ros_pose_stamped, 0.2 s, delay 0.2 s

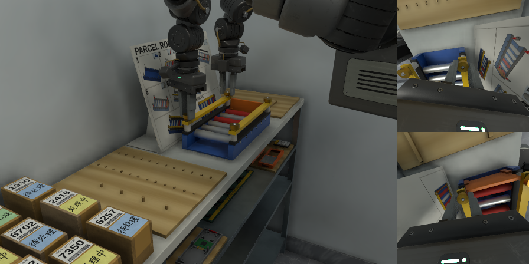R 593 -47 924, 0 -1 -100, -97 -24 0, 26. L 515 212 926, 0 0 -100, 100 -8 0, 24. Camera -162 825 1247, 66 -64 -38, -70 -72 0
right_pose: {position: {x: 0.5926, y: -0.0472, z: 0.9241}, orientation: {x: 0.787, y: -0.617, z: 0.001, w: 0.003}}
right_gripper: {position: 0.0256}
left_pose: {position: {x: 0.5148, y: 0.2121, z: 0.9259}, orientation: {x: 0.736, y: 0.677, z: 0.000, w: 0.000}}
left_gripper: {position: 0.0241}

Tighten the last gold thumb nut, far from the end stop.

right_pose: {position: {x: 0.5914, y: -0.0488, z: 0.9249}, orientation: {x: 0.382, y: -0.924, z: 0.000, w: 0.004}}
right_gripper: {position: 0.0133}
left_pose: {position: {x: 0.5144, y: 0.2114, z: 0.9256}, orientation: {x: 0.975, y: 0.223, z: 0.000, w: 0.000}}
left_gripper: {position: 0.0132}
